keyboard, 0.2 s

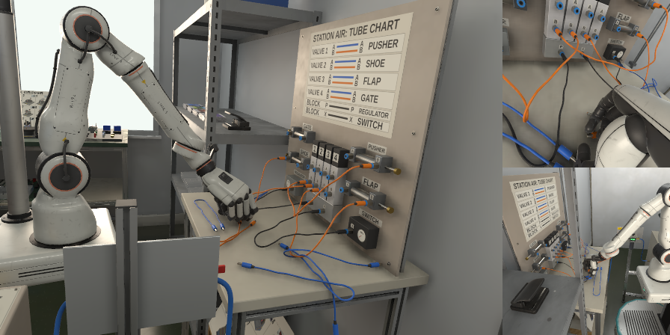R -14 449 1082, 14 96 24, 89 -1 -45, 10, tips 24 44 154, 25 89 157, 9 62 105, -14 57 94, -30 55 85. Base. Camera 1311, 2 24 97, 100 -8 0

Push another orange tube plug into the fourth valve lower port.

> d2 r14 s6 index 0 0 -1
